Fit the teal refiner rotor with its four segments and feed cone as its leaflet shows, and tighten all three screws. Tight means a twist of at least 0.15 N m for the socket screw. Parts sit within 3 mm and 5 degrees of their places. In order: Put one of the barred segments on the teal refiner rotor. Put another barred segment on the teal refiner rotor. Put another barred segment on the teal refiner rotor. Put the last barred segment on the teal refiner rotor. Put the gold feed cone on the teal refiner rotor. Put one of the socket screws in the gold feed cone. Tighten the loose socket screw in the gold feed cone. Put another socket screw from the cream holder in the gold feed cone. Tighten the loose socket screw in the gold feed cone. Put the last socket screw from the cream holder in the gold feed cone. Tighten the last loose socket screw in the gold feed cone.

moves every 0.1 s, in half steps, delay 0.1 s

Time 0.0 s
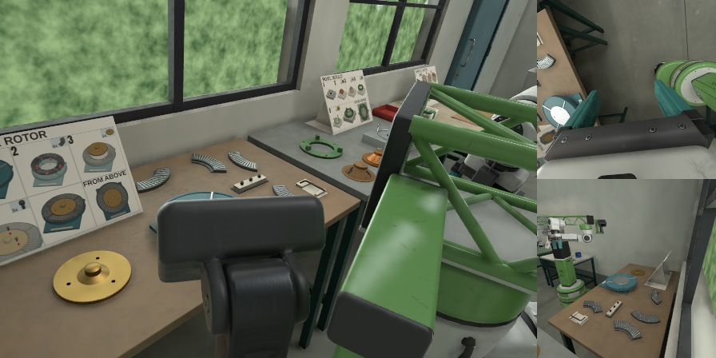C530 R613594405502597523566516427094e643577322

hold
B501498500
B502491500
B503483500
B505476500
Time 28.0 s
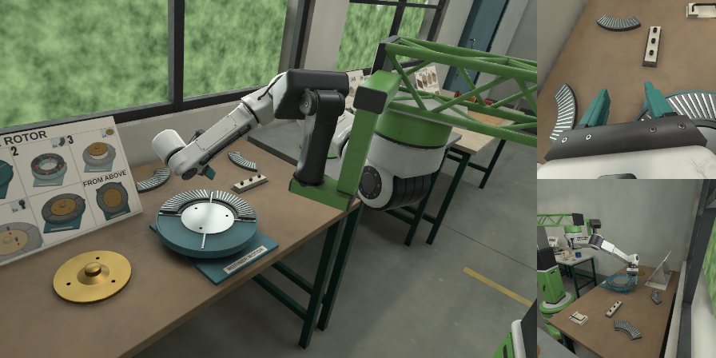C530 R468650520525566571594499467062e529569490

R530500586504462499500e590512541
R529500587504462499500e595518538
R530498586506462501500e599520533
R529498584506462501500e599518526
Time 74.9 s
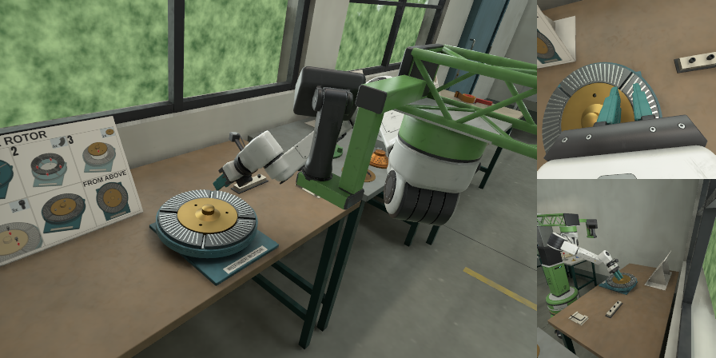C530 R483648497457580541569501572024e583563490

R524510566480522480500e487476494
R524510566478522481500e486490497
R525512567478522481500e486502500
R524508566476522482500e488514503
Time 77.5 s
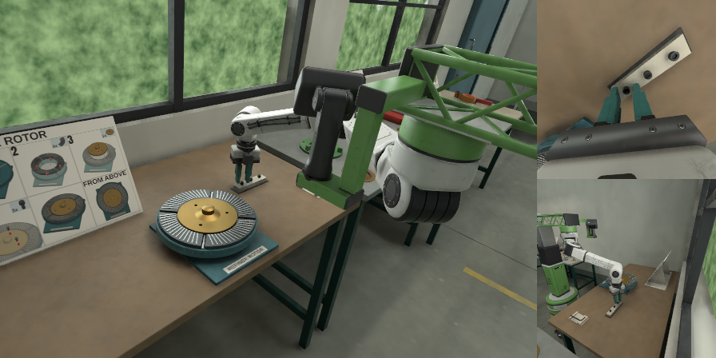C530 R498669537500600500595500531024e564582490

hold
hold
R500500500500500500483
hold
hold
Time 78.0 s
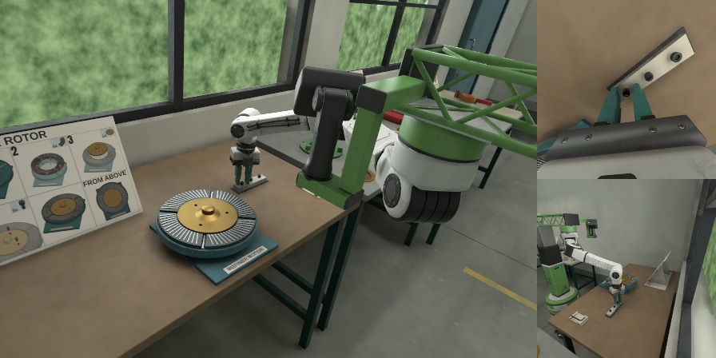C530 R498670537500600500595500531024e564583490

hold
R500498500
hold
hold
hold
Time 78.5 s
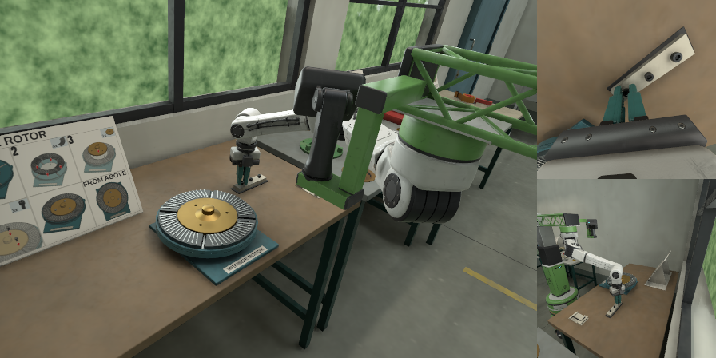C530 R498669537500600500595500531012e564582490

R500494500
R500488500
R502472499e503476501
R502456499
R499434498
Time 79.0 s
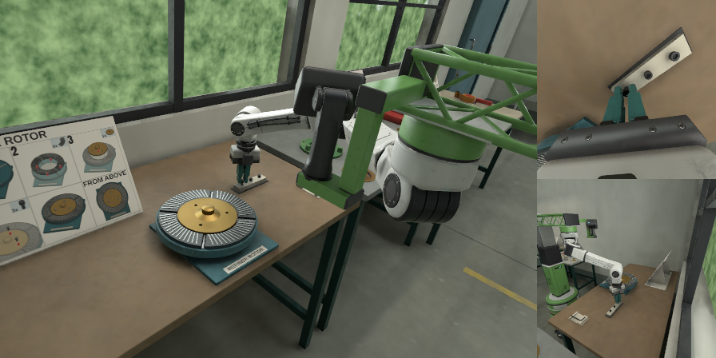C530 R498665538500600500595500531012e564578490

R497422495500498500500
R492422484500492500500e508452497
R486436471500484500500e504452495
R474458453500476500500e501464494
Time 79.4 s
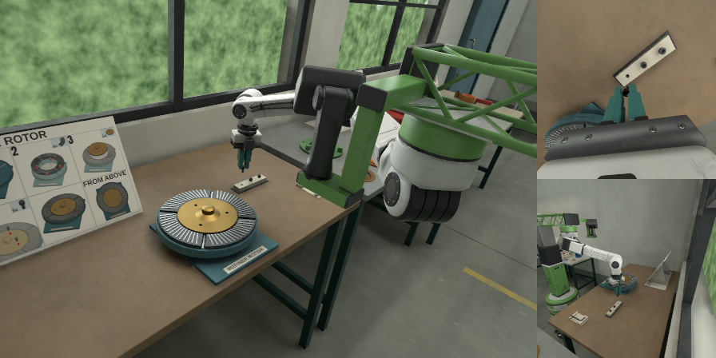C530 R496650535500600500594500535012e567568489

R466478438499470498500e497480495
R462492429499466498500e488486496
R460496426498464501500e488488496
R459498424498462501500e485492496
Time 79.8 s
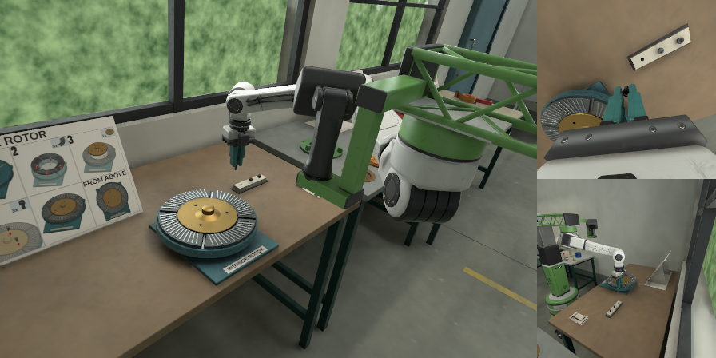C530 R489645522500600500583500556012e565564488

R458500425500462500500e479494494
R458498425500462500500e477496494
R460498426498464501500e477496494
R460498426498464501500e471498493
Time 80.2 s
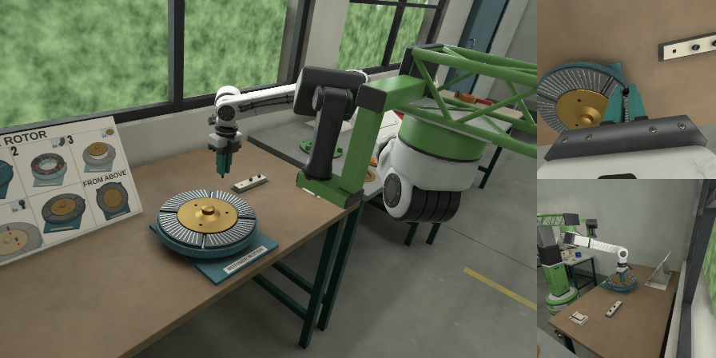C530 R480645505500600500563500577012e560563487

R460498426500464500500e470498491
R460498426500464500500e465500490
R461500430500464500500e463500488
R466508438500468500500
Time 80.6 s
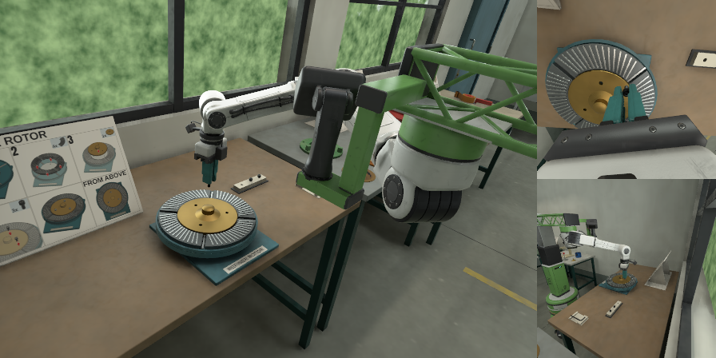C530 R471645489500600500540500592012e553563485

R475518452500476500500
R484524472498486501500
R493528486498494501500
R498522494500498500500
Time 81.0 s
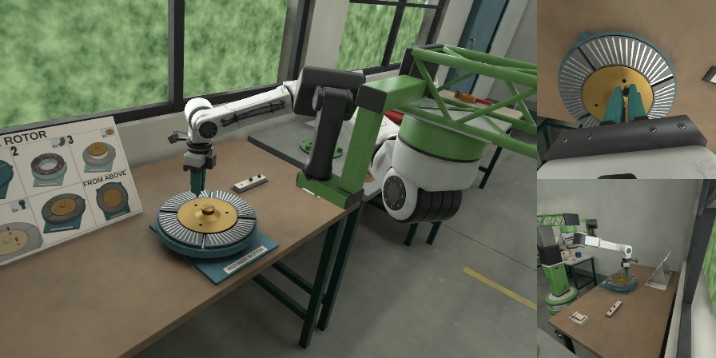C530 R466649480500600499525501597012e549567484

R499512498
hold
hold
hold
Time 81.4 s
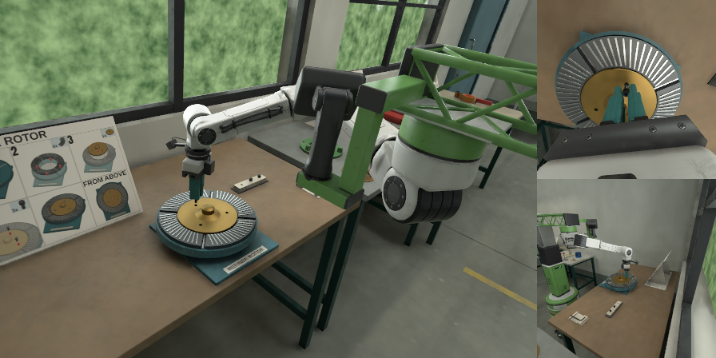C530 R466652480500600499525501597012e548568484

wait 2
R502502499
R502504499
R502508499
R502508499
R500510500
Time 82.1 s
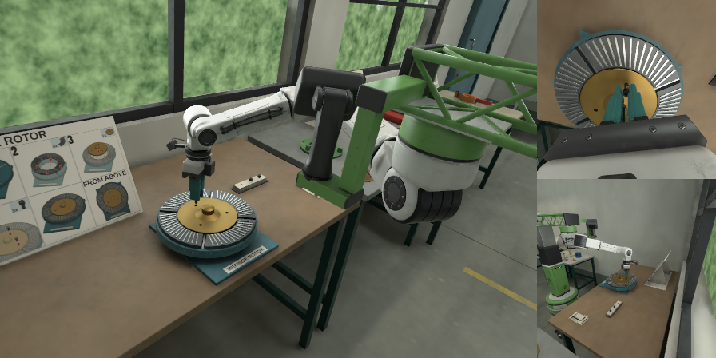C530 R466653480500600499525501597012e548569484

R500510500
R500508500
R500508500e496496498
R500510500e493496497
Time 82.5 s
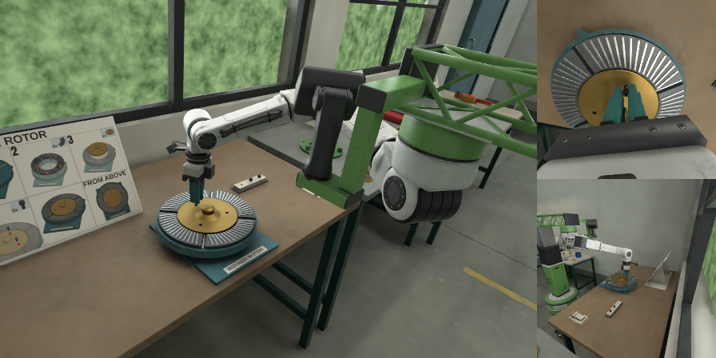C530 R466655480500600499525501597012e548569484

R499508498e497504499
R500508500
R500508500
R500498500
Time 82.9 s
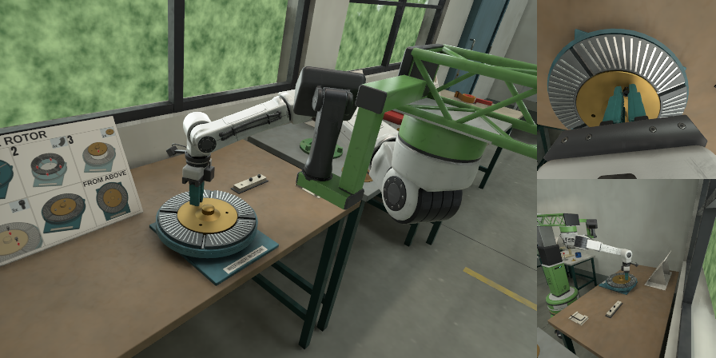C530 R466657480500600499525500597012e547570484

hold
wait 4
R500500500500544500500
R500500500500588500500e496492498
R500500500500604500500
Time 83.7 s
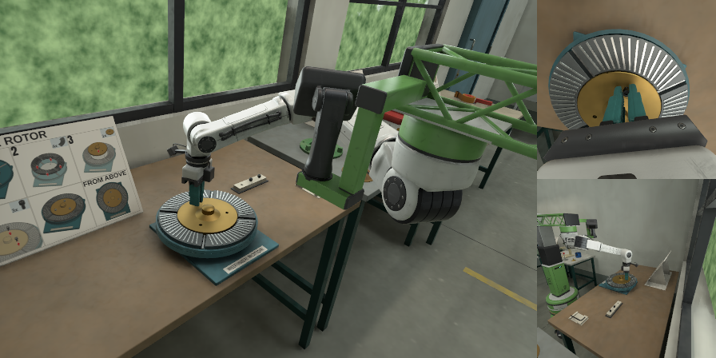C530 R466657480500600499546500589012e547570484

R500500500500606500500e494482494
R500500500500606500500
R500500500500606500500
R500500500500606500500e494484494
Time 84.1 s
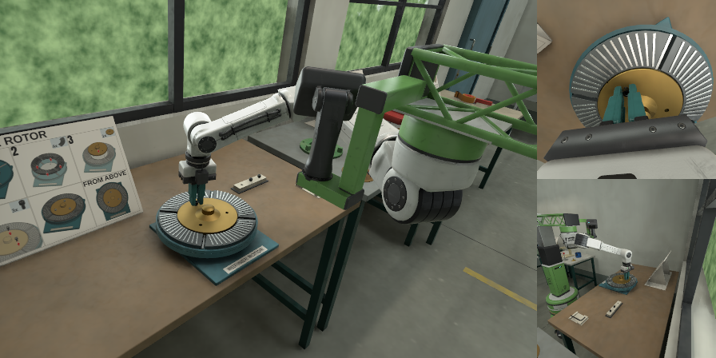C530 R466657480500600499596501530012e547567483

R500500500500606500500
R500500500500606500500e494484494
R500500500500606500500
R500500500499606498500e490484492
